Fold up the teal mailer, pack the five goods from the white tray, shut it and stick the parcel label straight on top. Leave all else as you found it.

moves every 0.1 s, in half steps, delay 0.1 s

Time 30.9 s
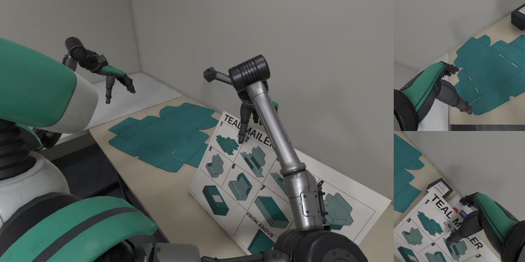C534 R536584371500600501559499581096t515488623i521606624m504606625r487607622l472604602e540583282 L423587439500600500441499419096t515512623i521394624m504394625r487393622l472396602e360606403

hold
E491500
E468499
E434497
E400495
E374494
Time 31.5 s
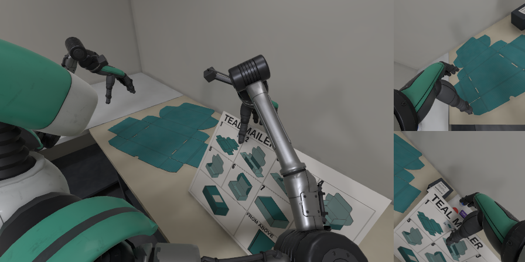C534 R536584371500600501559499581096t515488623i521606624m504606625r487607622l472604602e540583282 L423587439500600499441499419096t515512623i521394624m504394625r487393622l472396602e360606403

E360494
E361494
E376495
E405496
E441497
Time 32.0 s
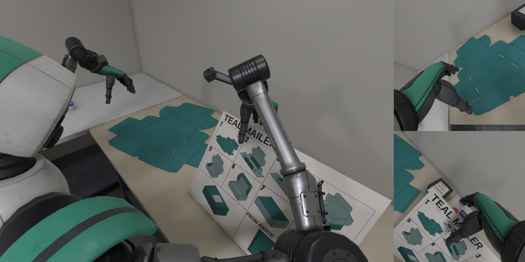C534 R536584371500600501559499581096t515488623i521606624m504606625r487607622l472604602e540583282 L423587439500600499441499419096t515512623i521394624m504394625r487393622l472396602e360606403

hold
hold
hold
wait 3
R500498500 L500498500
R498484498e499478492 L498486498e494484497
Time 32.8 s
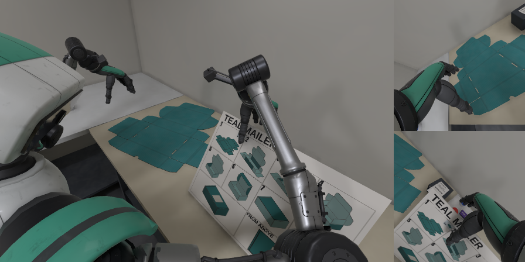C534 R536584371500600501559499581096t515488623i521606624m504606625r487607622l472604602e540583282 L423587439500600500441499419096t515512623i521394624m504394625r487393622l472396602e360606403

R497466495e495450483 L499466496e489462494
R497446495502500498500e491432480 L497446495502500498500e486444489
R499444496e491430484 L497444495e488440490
R500448498e490436488 L498448500e492444490
R502460502e490444490 L502458502e494448491
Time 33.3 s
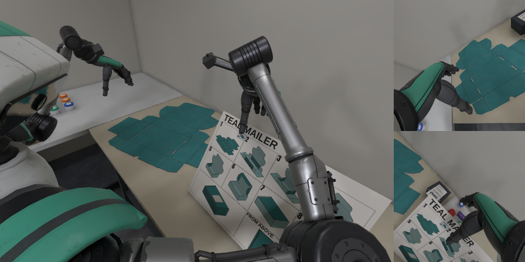C534 R536572370501600501559498581096t515488623i521606624m504606625r487607622l472604602e538567278 L422576439500600500441501419096t515512623i521394624m504394625r487393622l472396602e358592401

R501470504e490450490 L503468505e490454488
R502484502500500502500e492458488 L504484503e487464483
R502496500e496478491 L502498500498500502500
L500502500
hold
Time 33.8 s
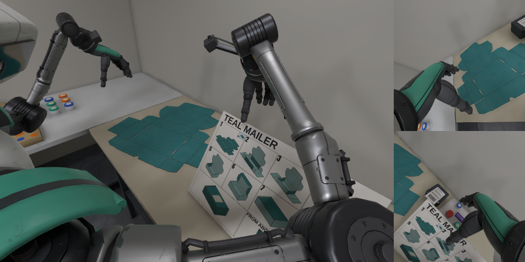C534 R536567371500600501559499581096t515488623i521606624m504606625r487607622l472604602e536559276 L423571439500600499441499419096t515512623i521394624m504394625r487393622l472396602e356585399

hold
hold
hold
R494498501500500502500
R489504504503502507500
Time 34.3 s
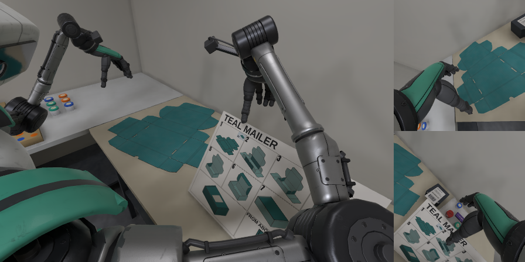C534 R536567371500600501559499581096t515488623i521606624m504606625r487607622l472604602e536559276 L423571439499600499441499419096t515512623i521394624m504394625r487393622l472396602e356585399

R482506509506502513500e501498496
R475508512507502520500e501496494
R467508514507504526500e501496496
R458510517510508532500e501496494
R450510517511510539500e499500492
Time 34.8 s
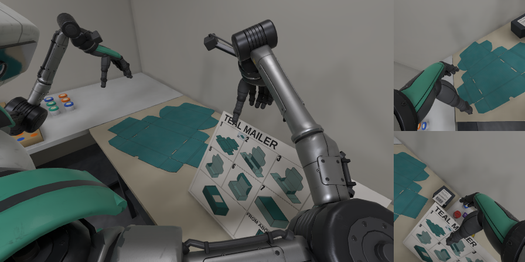C534 R529569374484598506561505579096t515488623i521606624m504606625r487607622l472604602e536559275 L423571439499600499441499419096t515512623i521394624m504394625r487393622l472396602e356585399

R442510518512512547500e499502492
R436506519510514555500e500500490
R432504518509518563500e502500490
R430494518505522570500e502498490
R430488518502526578500e502498488
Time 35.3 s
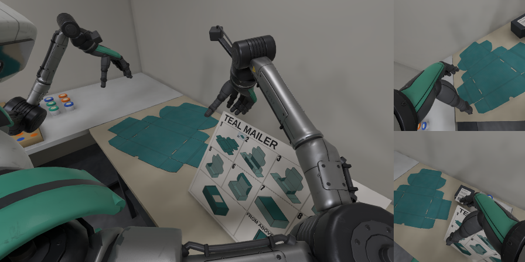C534 R511571379442579519563529572096t515488623i521606624m504607625r487607622l472604602e537559273 L423571439499600499441499419096t515512623i521394624m504394625r487393622l472396602e356585399

R432478518499532585500e500498488
R438470517493536592500e501500486
R446464517486538599500e501498486
R462460519478542608500e501500486
R480456523471546613500e499498482
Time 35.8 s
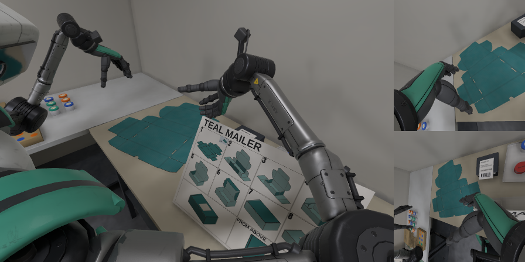C534 R493562385410518540538577551096t515488623i521606624m504607625r487607622l472605602e537558270 L423571439499600499441499419096t515512623i521394624m504394625r487393622l472396602e356585399

R499458526466548618500e499498482
R517462528459548623500e499500482
R535468529454546628500e501502486
R545472531452542629500e500500488
R551480530450538629500e501500496
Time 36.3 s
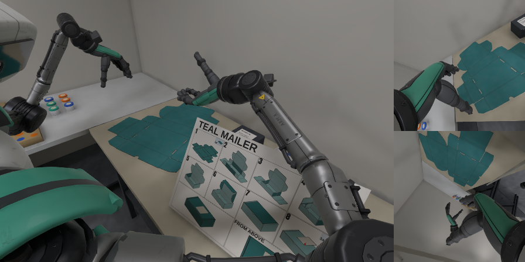C534 R498549394454458579453586518096t515488623i521606624m504606625r487607622l472605602e537558267 L423571439500600499441499419096t515512623i521394624m504394625r487393622l472396602e356585399

R552482528450532629500e500498498
R552490528452528631500e500500502
R553490530454528630500e500496510
R559492533458530631500e500496512
R567490537460536631500
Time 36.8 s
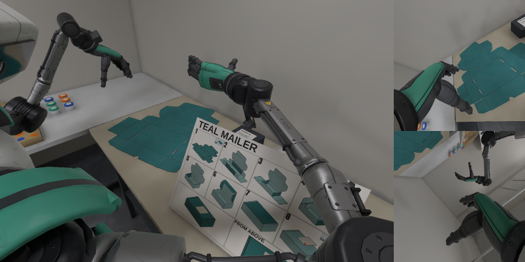C534 R514546403519488598402497518096t515488623i521606624m504606625r487607622l472605602e537557268 L423571439500600499441499419096t515512623i521394624m504394625r487393622l472396602e356585399

R568484537463542627500
R559492531464544621500
R545502522463544613500
R531512510460542607500
R521522496460542596500e497490526
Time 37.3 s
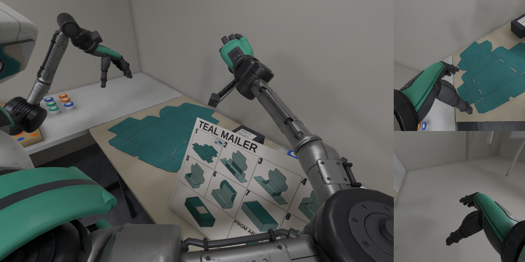C534 R529548410528555579466429561096t515488623i521606624m504606625r487607622l472605602e536552275 L423571439499600499441499419096t515512623i521394624m504394625r487393622l472396602e356585399

R520526481459542580500e498496524
R531530465458542563500
R544526451459540547500
R554526437459540533500e499488494
R556524427461538525500e501498496
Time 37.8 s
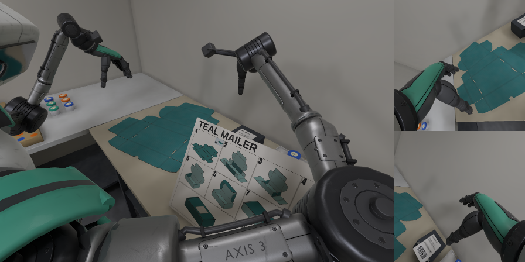C534 R537557401506589544533456584096t515488623i521606624m504606625r487607622l472605602e536550278 L423571440499600499441499419096t515512623i521394624m504394625r487393622l472396602e356585399

R551520422462534521500e501500496
R543520420462532519500
R534512423462528518500
R526510423465524516500e500496498
R520504426469522515500
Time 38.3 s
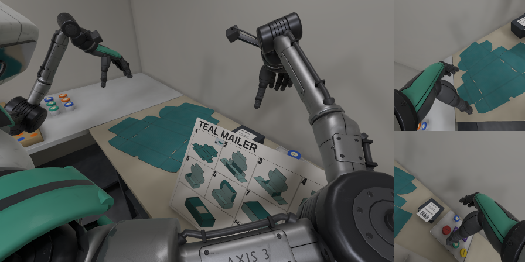C534 R548563380495599512563494578096t515488623i521606624m504606625r487607622l472605602e536549276 L423571439500600499441499419096t515512623i521394624m504394625r487393622l472396602e356585399

R515504430471520515500
R511500437473516513500
R506498442475514514500
R503496450479512513500e500502502
R502496458482510509500
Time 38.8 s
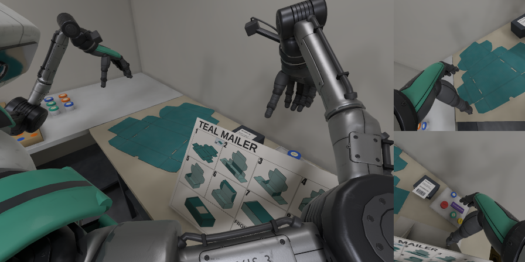C534 R551563362482598490574520565096t515488623i521606624m504606625r487607622l472605602e536549274 L423571439499600499441499419096t515512623i521394624m504394625r487393622l472396602e357585399

R500498465484506507500
R501498474489506506500
R499498482493504503500
R500498490496502501500
hold
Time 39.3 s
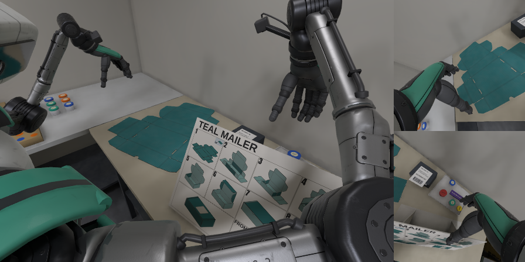C534 R551563355476595482576530558096t515488623i521606624m504606625r487607622l472605602e536548273 L423571439499600499441499419096t515512623i521394624m504394625r487393622l472396602e356585399

hold
hold
R477514494500490500500
R453528487500482500500t500503501i500498501m500497500r500497500l500498501
R444536484500478500500t500508501i500492501m500491500r500492500l500494503
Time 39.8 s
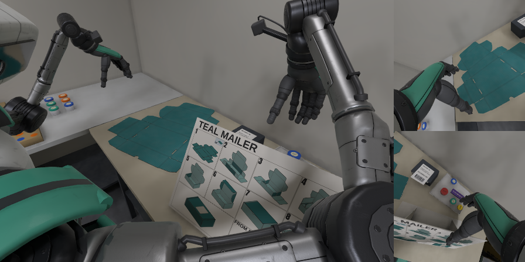C534 R546566353477595480572531562096t515488623i521605624m504606625r488606622l472604602e536550271 L423571440499600499441499419096t515512623i521394624m504394625r487393622l472396602e356585399

R444536484500478500500t500512501i500489501m500488500r500488500l500492504
R450542485500482500500t500512500i500487500m500488500r500488500
R458548484500486502500t500512500i500489500m500488500r500488500l500496502
R472556485t500512500i500488500m500488500r500488500l500493503
R484556487t500507500i500495500m500495500r500495500l500488503
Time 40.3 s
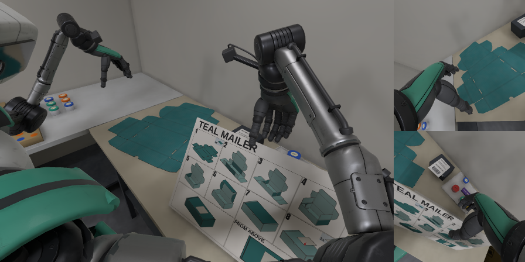C534 R535578349480595477562531572064t515507624i521586626m504587625r488587622l472594607e537555263 L423571439500600499441499419096t515512623i521394624m504394625r487393622l472396602e356585399

R492538490t500505500i500496500m500495500r500495500
R497516495t500504500i500495500m500495500r500495500
Rt500504500l500496500
Rt500504500i500495500m500495500r500495500l500496500
Rt500504500i500495500m500495500r500495500l500496500
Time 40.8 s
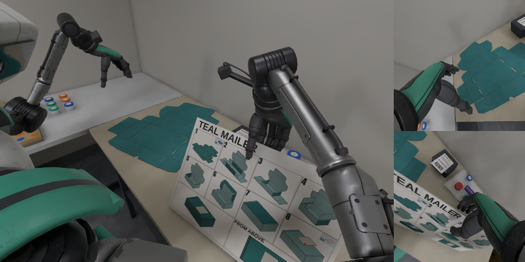C534 R534583348480595477562531572050t515514624i521579626m504579625r488579622l472581610e536557260 L423571439500600499441499419096t515512623i521394624m504394625r487393622l472396602e356585399

R500500500t500504500i500495500m500495500r500495500l500496500
Rt500504500i500495500m500495500r500495500l500496500
Rt500504500i500495500m500495500r500495500l500496500
Rt500504500i500495500m500495500r500495500l500496500
Rt500504500i500494500m500495500r500495500l500496500
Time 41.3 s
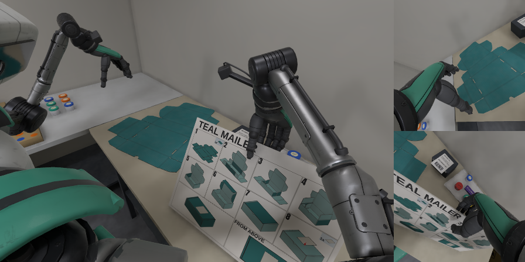C534 R534583348480595477562531572036t515520624i521571626m504571625r488571622l472575609e536557260 L423571439499600499441499419096t515512623i521394624m504394625r487393622l472396602e356585399

Rt500504500i500494500m500495500r500495500l500496500
Rt500504500i500494500m500495500r500495500l500495500
Rt500504500i500494500m500495500r500495500l500495500
Rt500505500i500494500m500495500r500495500l500495500
Rt500505500i500494500m500495500r500495500l500494500
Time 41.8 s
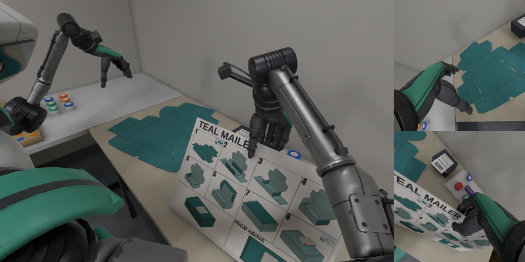C534 R534583348480595477562531572021t515526624i521561626m504563625r488563622l472568609e536557260 L423571439499600499441499419096t515512623i521394624m504394625r487393622l472396602e356585399

Rt500505500i500494500m500495500r500495500l500494500
Rt500505500i500494500m500495500r500495500l500494500
Rt499505500i500494500m500495500r500495500l500494500
Rt499505500i500495500m500495500r500495500l500494500
Rt500505500i500496499m500495500r500495500l500494500
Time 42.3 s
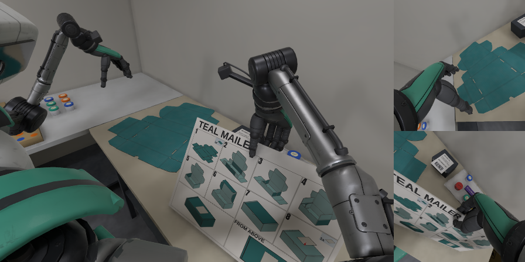C534 R534583348480595477562531572005t515534625i521553626m504555626r488556622l472558610e536557260 L423571439499600499441499419096t515512623i521394624m504394625r487393622l472396602e356585399

Rt500505500m500495500r500495500l500495500
Rt500506500
Rt501509497i499493498m500498499r500494500l500494500
Rt502520492i499488496m500496497r500496498l501498499
Rt504528486i498483492m500494495r501494497l502497499
